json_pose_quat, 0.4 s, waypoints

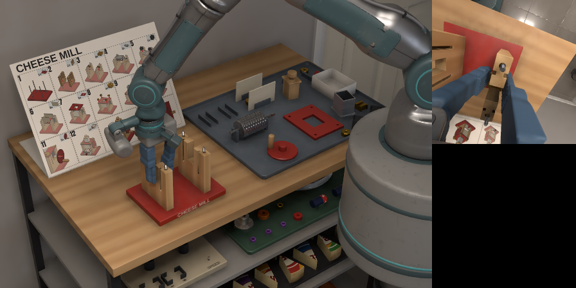R 425 445 97, 0 0 -100, -7 100 0, 26. Base. Camera -759 1073 1165, 67 -46 -59, -56 -83 1
{"arm": {"position": [0.425, 0.445, 0.097], "rotation": [0.001, 0.033, -0.999, 0.001], "gripper": 0.026}, "base": [0.000, 0.000, 0.000]}

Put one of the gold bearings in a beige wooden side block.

{"arm": {"position": [0.424, 0.445, 0.093], "gripper": 0.000}}
